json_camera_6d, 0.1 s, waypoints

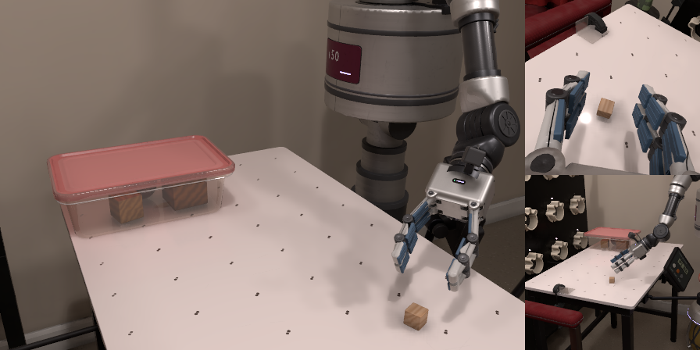R 235 125 747, -49 78 -39, -80 -24 54, 66. Camera 1261, 0 -92 -40
{"arm": {"position": [0.235, 0.125, 0.747], "rotation": [-0.330, -0.584, -0.742, -0.804, -0.238, 0.545], "gripper": 0.066}}

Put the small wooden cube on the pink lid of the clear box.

{"arm": {"position": [0.230, 0.149, 0.748], "rotation": [-0.321, -0.579, -0.750, -0.811, -0.241, 0.533], "gripper": 0.066}}
